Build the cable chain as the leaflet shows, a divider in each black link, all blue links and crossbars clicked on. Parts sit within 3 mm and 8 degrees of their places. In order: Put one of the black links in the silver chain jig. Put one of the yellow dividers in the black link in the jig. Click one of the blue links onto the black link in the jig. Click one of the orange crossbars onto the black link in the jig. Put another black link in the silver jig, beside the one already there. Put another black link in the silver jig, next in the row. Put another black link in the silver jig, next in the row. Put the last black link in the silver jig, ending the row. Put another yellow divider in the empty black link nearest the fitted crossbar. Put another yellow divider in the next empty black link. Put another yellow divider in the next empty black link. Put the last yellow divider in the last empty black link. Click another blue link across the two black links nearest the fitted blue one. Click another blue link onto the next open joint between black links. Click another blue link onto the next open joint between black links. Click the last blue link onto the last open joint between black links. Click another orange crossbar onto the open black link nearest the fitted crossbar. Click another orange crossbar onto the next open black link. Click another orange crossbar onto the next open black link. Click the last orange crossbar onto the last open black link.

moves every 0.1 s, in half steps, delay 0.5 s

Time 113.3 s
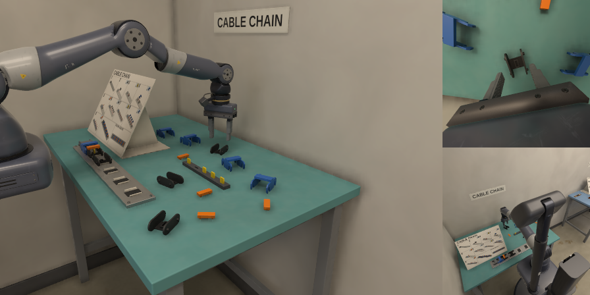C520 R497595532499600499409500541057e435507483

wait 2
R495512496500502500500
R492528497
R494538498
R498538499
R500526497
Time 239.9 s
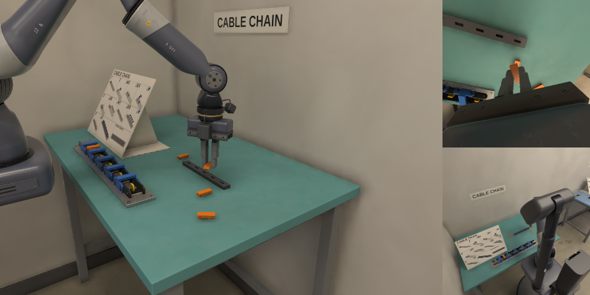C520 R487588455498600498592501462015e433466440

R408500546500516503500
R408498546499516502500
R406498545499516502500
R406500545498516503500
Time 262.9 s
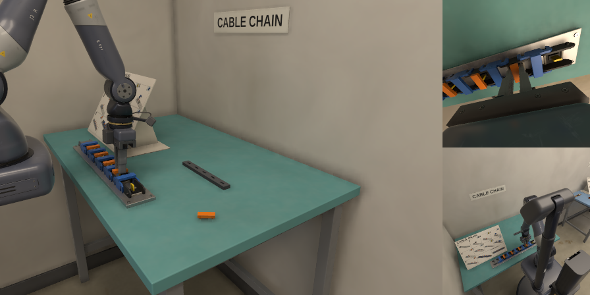C520 R428597463493600494561500421015e415456454

R500512497
R498516499
R498516499
hold
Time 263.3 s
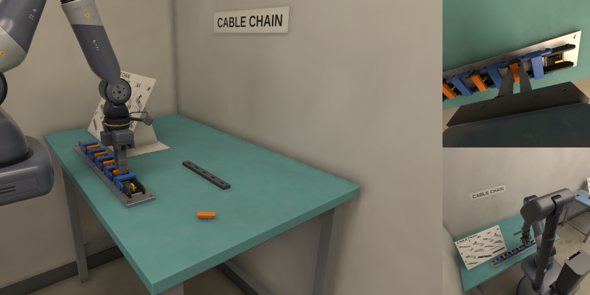C520 R428598463500600499561500421015e414456453

hold
R498508499
R498500499
R498496499
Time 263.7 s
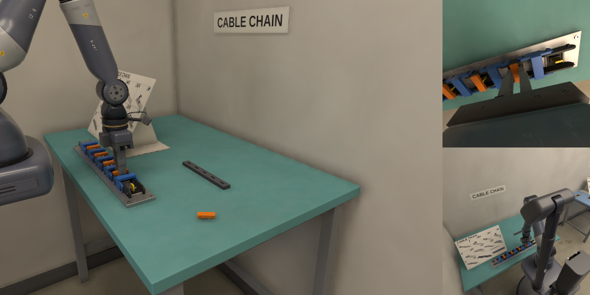C520 R428598463500600500561500421015e415456453

R500492497
hold
hold
R500498497
R500500497500500500516
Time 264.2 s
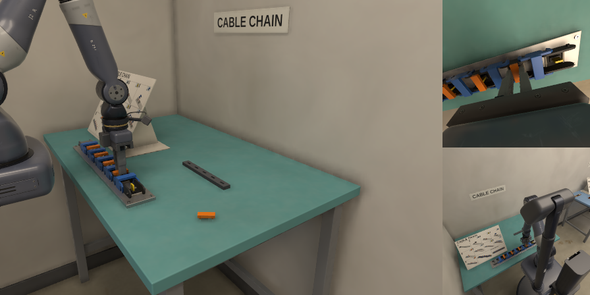C520 R428598463500600500561500421015e414456453

R500500500
R500500500
hold
hold
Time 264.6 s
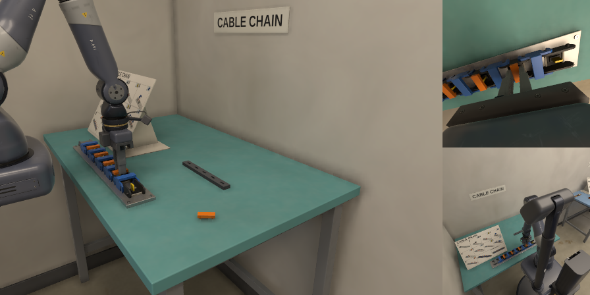C520 R428597463500600500561500421015e414456453

R498488499
R502476497
R513466490500504500500
R528464479500510500500
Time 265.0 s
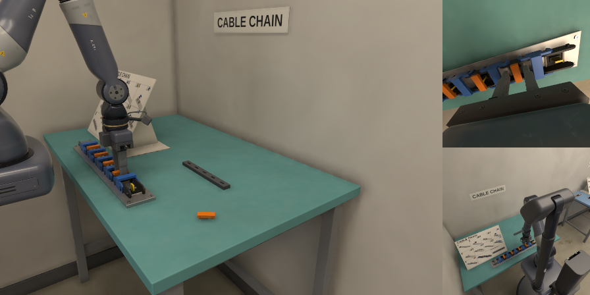C520 R428598463500600500561500421031e414456453

R550472463500516500500
R571482448500522500500
R583492442500526500500
R586498439500526500500
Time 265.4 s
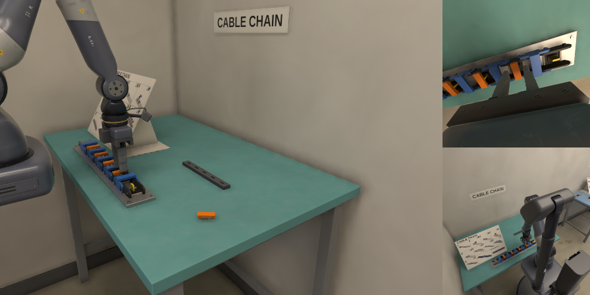C520 R429593462500600500560500420031e411452449

R587500437498524499500
R590498437498526499500
R588500439498526499500
R586500439498526499500
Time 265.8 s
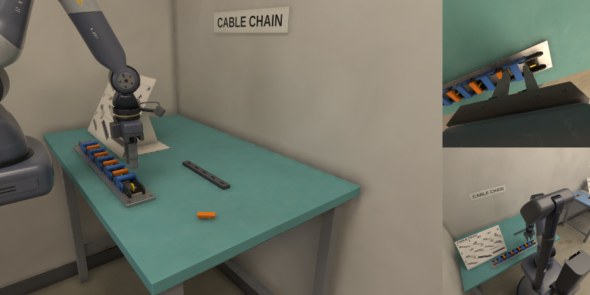C520 R443589452500600501547501412031e414451439

R586500439500526500500
R586500439500526500500
R584504441498524499500
R578508446498522499500
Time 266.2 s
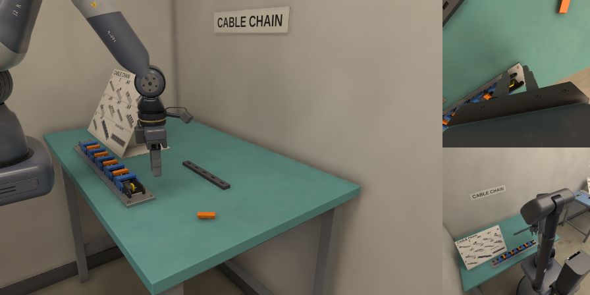C520 R463589439500600500529500404031e423455431

R558516459498518499500
R538524473498512499500
R517522488500506500500
R505516496
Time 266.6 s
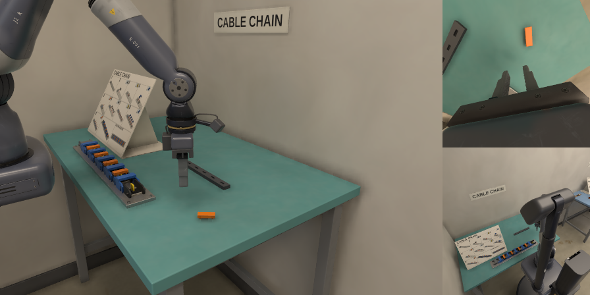C520 R482589426500600500510500400031e432462423

R500510500
R497506500
hold
hold
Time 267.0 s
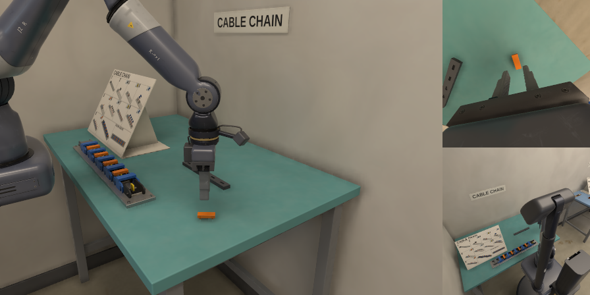C520 R492594419499600500500500400031e438469420

hold
hold
hold
R500516500
